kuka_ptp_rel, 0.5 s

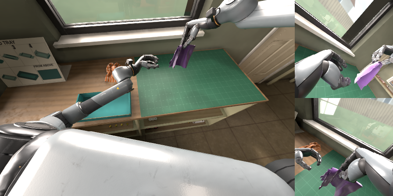R joints 118 62 -130 85 -17 32 155, 639 -87 1114, -15 27 -95, 86 51 1, 0, tips 16 34 124, 24 50 125, 6 51 126, -13 48 121. L joints 13 43 -37 113 16 -14 110, 587 42 1015, 20 -96 -18, -98 -21 1, 31, tips 17 -23 124, 26 -71 124, 6 -71 125, -15 -71 121. Torso joints 678. Base. Head 10 60. Camera 116 12 1416, 49 9 -87, 17 -98 0

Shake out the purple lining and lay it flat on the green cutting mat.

R: GRIP(0.0)
L: GRIP(31.6)
